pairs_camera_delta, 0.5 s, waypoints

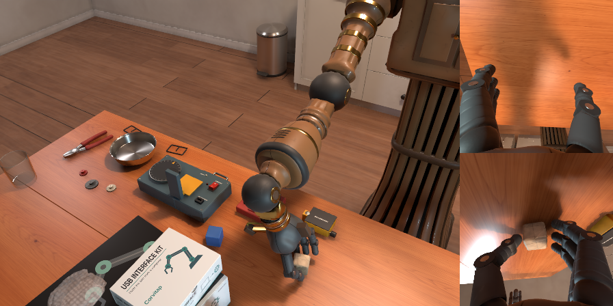R 165 250 874, 45 73 52, 32 -67 67, 50, tips 0 -34 145, 23 33 147, 0 33 147, -23 33 147. L 448 339 645, 6 77 64, -82 -32 47, 126, tips 0 76 145, 23 -74 147, 0 -74 147, -23 -74 147. Camera 783, -6 -77 -64

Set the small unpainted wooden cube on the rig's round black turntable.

R: position x=+0 y=+0 z=+0 rotation rx=+0.0 ry=+0.1 rz=+0.1 grip=-9 thumb thumb_x=+0 thumb_y=+7 thumb_z=+0 index index_x=+0 index_y=-5 index_z=+0 middle middle_x=+0 middle_y=-5 middle_z=+0 ring ring_x=+0 ring_y=-5 ring_z=+0 | L: position x=+0 y=+0 z=+0
